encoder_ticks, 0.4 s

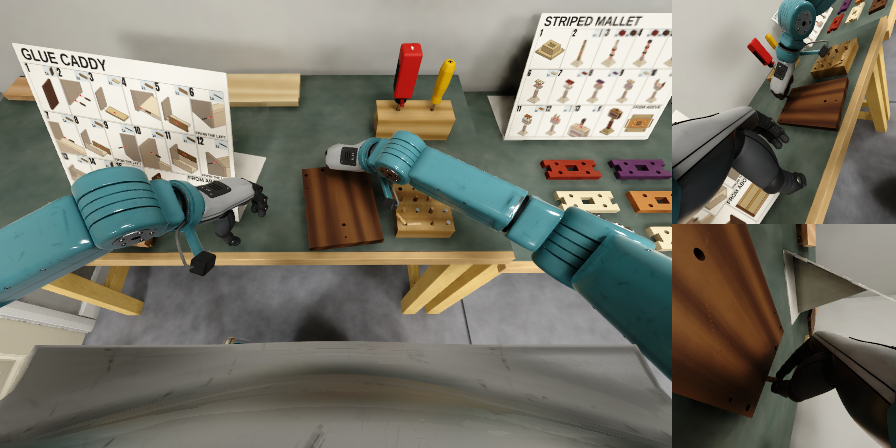R joints 49 20 -66 82 28 -37 -31, 574 -25 846, 63 -11 -77, 17 99 0, 0, tips 14 39 124, 16 58 125, 7 44 68. L joints 29 52 -48 140 31 -75 38, 361 156 929, 1 0 -100, -87 50 -1, 52, tips 15 -14 124, 21 -80 125, 4 -81 125. Torso joints 347. Base. Head 0 62. Camera 119 0 1384, 47 0 -88, 0 -100 0
2600,2274,1295,2976,2372,1628,1690,0,14,39,124,16,58,125,7,44,68,2377,2644,1504,3636,2402,1198,2481,52,15,-14,124,21,-80,125,4,-81,125,347,0,0,2048,2047,2752

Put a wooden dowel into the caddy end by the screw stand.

2599,2278,1295,2978,2373,1629,1689,0,16,45,122,17,52,124,7,44,66,2378,2644,1504,3636,2403,1197,2481,52,15,-13,124,21,-80,126,4,-80,125,347,0,0,2048,2047,2752
